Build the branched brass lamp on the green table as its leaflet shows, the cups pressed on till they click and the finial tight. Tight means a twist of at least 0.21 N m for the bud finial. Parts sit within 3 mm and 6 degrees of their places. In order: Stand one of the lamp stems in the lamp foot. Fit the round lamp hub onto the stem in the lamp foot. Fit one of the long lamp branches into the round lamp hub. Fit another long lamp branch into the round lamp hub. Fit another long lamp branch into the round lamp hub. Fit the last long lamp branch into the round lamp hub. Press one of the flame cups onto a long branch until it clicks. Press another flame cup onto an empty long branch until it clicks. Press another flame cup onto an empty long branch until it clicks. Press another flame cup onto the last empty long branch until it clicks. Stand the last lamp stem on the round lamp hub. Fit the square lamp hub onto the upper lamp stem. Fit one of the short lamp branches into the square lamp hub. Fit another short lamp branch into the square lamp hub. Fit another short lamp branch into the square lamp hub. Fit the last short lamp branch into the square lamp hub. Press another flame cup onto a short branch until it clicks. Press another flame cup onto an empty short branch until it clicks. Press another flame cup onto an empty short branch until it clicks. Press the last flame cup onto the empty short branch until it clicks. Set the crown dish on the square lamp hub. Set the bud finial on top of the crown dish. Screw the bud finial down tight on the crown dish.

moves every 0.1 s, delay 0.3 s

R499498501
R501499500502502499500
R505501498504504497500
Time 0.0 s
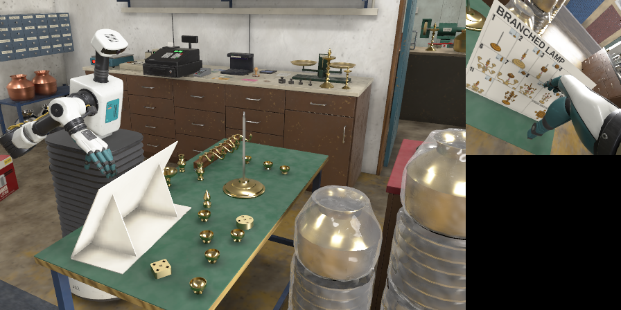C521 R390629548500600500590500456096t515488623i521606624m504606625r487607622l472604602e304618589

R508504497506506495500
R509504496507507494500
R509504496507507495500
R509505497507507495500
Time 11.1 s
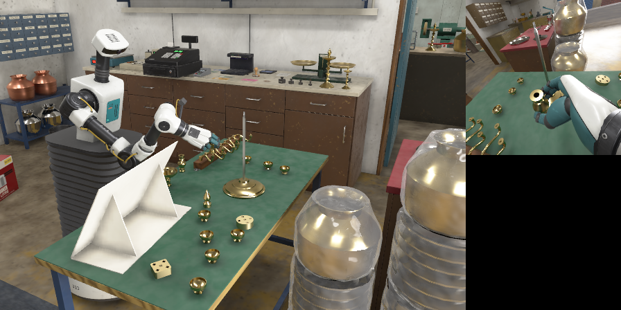C521 R478634629539567563584501446031t515523624i524570626m506567625r489543556l478541551e390656648

R520450483500512500500
R520450483499512500500
R520451484499511500500
R519453484500511500500
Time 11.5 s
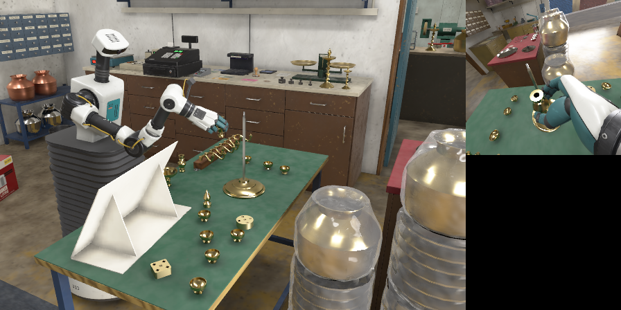C521 R488614620549567556574502433031t515523624i524570626m506567625r489543556l478541551e399638644

R518458484500510500500
R517464485500509500500
R512482489500507500500
R507497494
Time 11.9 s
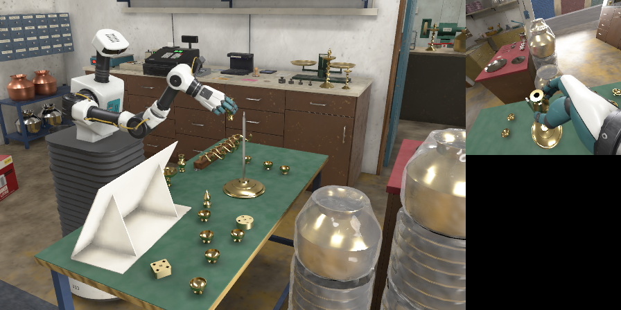C521 R497594612557567548563503422031t515523624i524570626m506567625r489543556l478541551e405616642

R503505498499502500500
hold
hold
hold
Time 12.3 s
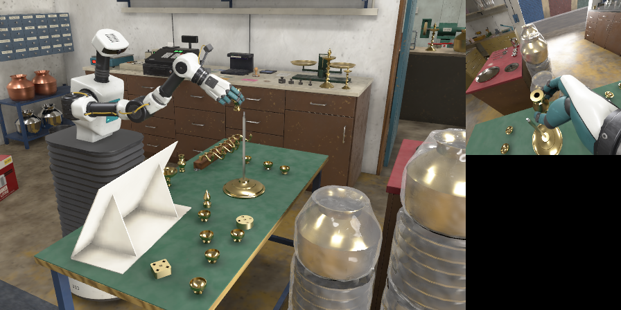C521 R503586606560568542555503416031t515523624i524570626m506567625r489543556l478541551e405602641

hold
hold
R499498502
hold
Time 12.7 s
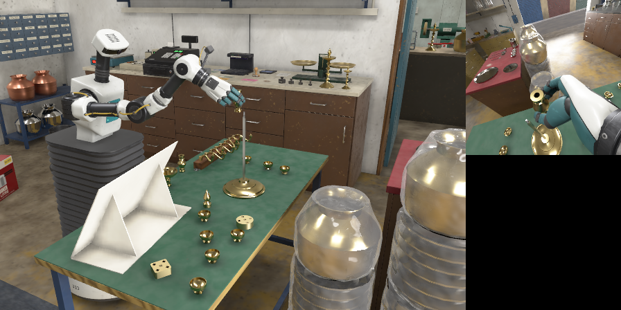C521 R503587606561568541554502416031t515523624i524570626m506567625r489543556l478541551e405603642

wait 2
R501496512
R504494522
R506494527499500500500
R506497526
R508504521499500500500
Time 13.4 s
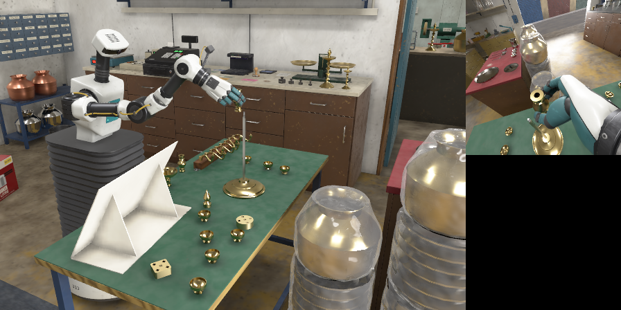C521 R504586610561568541554502416031t515523624i524570626m506567625r489543556l478541551e406603644

R509510515499500500500
R507510507
R504508502
R500507501
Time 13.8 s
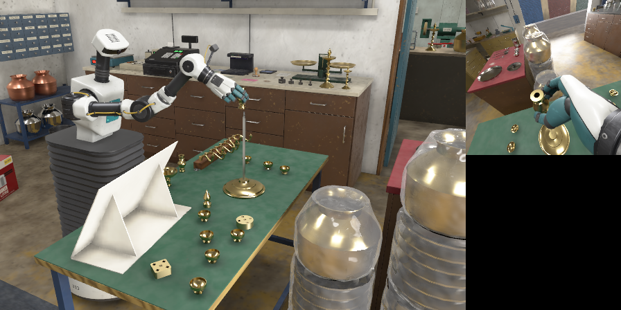C521 R508587618561568540554501416031t515523624i524570626m506567625r489543556l478541551e407604649

R498510502t503513497i499493498
R499517502
R499526502
R499535502
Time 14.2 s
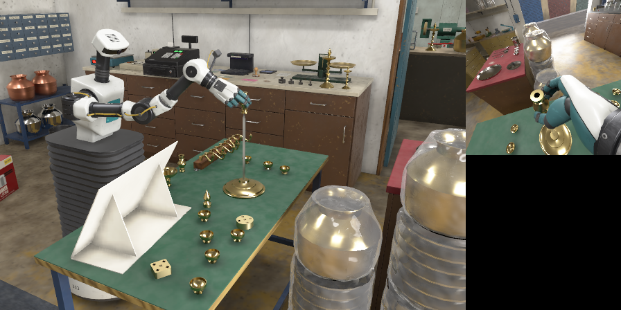C521 R509592619561568540554501416031t515523624i524570626m506567625r489543556l478541551e408606650

R499539502
R500540501
R500540501
R499539502
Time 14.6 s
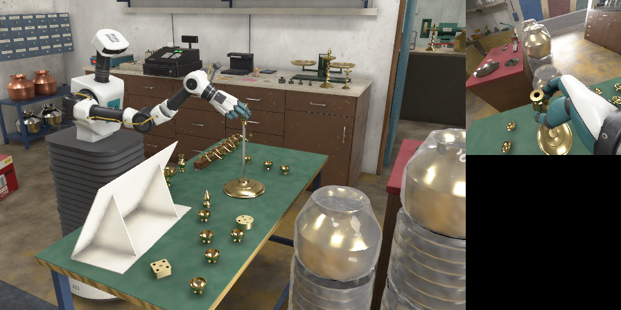C521 R509605619561568540554501416031t516523624i524570625m506567625r489543556l478541551e407617651

R499540502
R500540502
R500540502
R500540502
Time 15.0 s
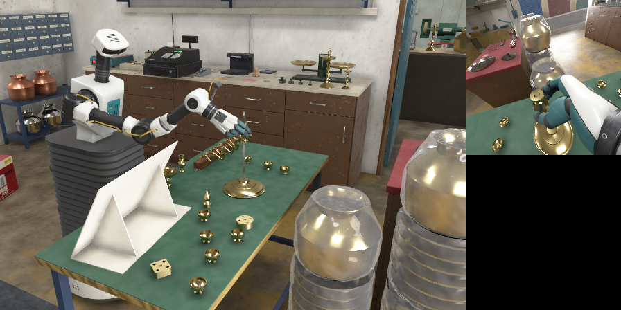C521 R509625619561568540554501416031t516523624i524570625m506567625r489543556l478541551e404633654

R500540501
R500540501t501513497
R500539501
R499534502
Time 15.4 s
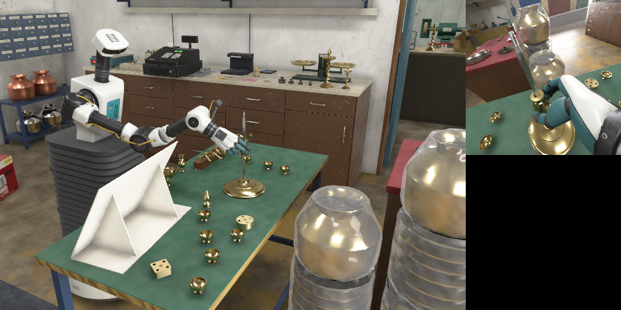C521 R509643619561568540554501416031t516523624i524569625m506567625r489543556l478541551e401642656

R499527502
R499519501
R499512501
hold
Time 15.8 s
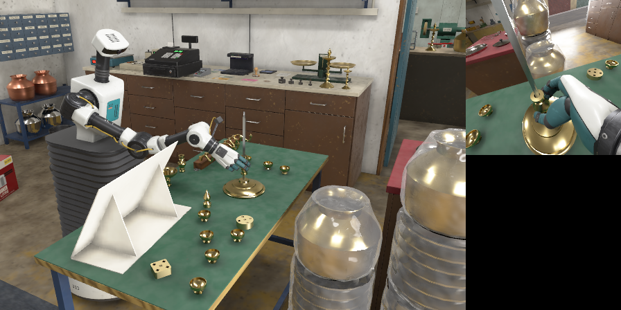C521 R510658619561568540554501416031t516523624i524569625m506567625r489543556l478541551e398647657

R500499501
hold
hold
Rt500510498i499496499m500496499
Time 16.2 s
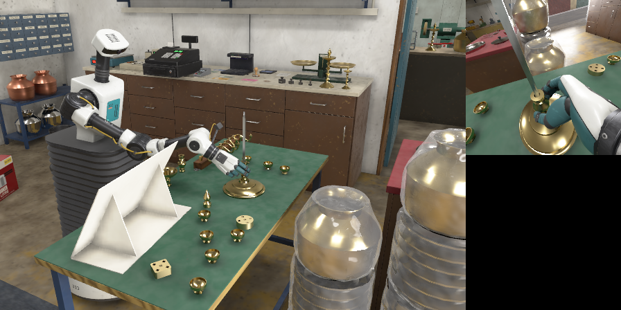C521 R510663619561568540554501416030t516523624i524569625m506567625r489543556l478541551e397649657

Rt500503500i500499500m500499500
Rt500499500i500501500m500501500
Rt500497500i500503500m500503500
R499499502t500495500i500505500m500505500
Rt499487500i500513500m500516500r500498504l500499504
Rt499490500i500511500m500513500l500499503
Rt499494500r500498507l501498506
Rr500500504l500500503
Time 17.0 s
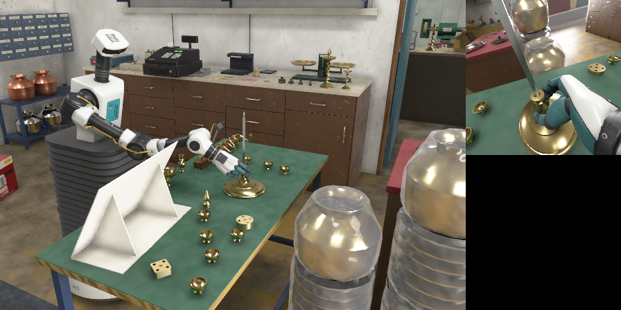C521 R510663619561568540554501416037t516519624i524572625m506570625r489543556l478541551e397649657

Rm500501500r500500504l500500503
Rl500500502
Rr500500502
Rr500500502
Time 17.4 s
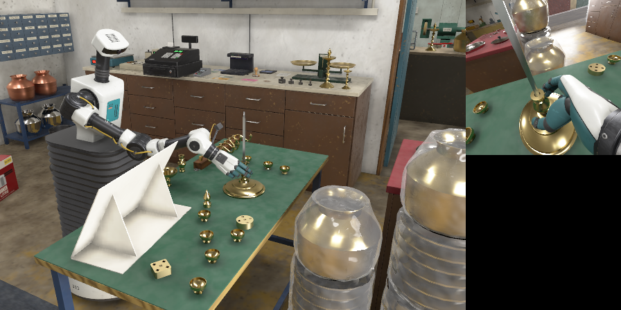C521 R510663619561568540554501416058t515510624i524583625m506583625r490541562l478540556e397649657

Rl501500501
Rr500499501
R498497500t500494500i500506500m500506500
R493491497t500487500i500513500m500513500
R488485493l500499501
R484481491
R483479490
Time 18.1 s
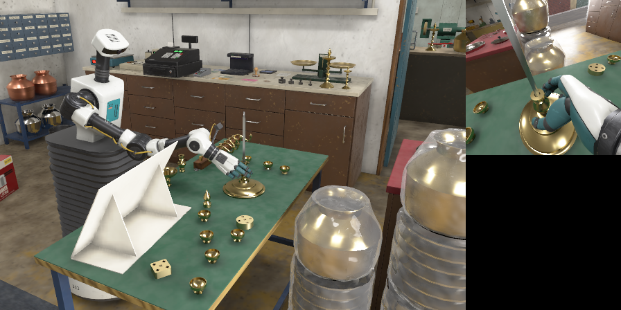C521 R509663619561568540554501416064t515508624i524586625m506586625r490540566l479540559e396650657

R483471488500502500500
R485462486500505500500
R488452484500506500500
R490449481500506500500
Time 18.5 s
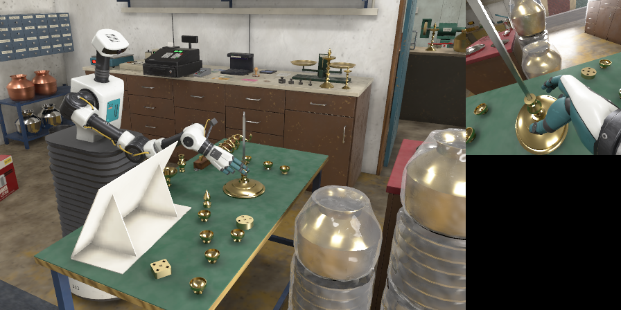C521 R503655615561568540554501416084t515497624i524596625m506596625r490540566l478539560e395652655

R488452473499506500500
R484459466500507500500
R481465461500507500500
R479467459500506500500
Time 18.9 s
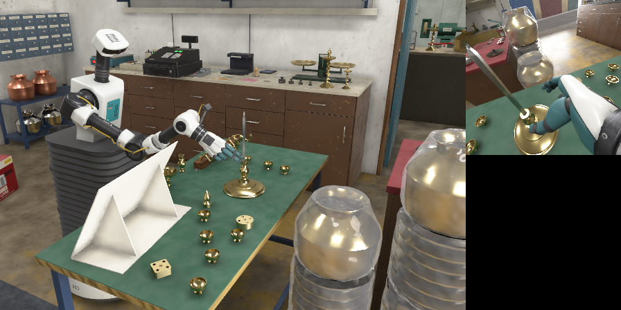C521 R498638608564568535547501412084t515497624i524596625m506596625r490540566l478539560e397647651

R477470458500506500500
R477472458500507500500
R477474458500507500500
R477475457499507500500
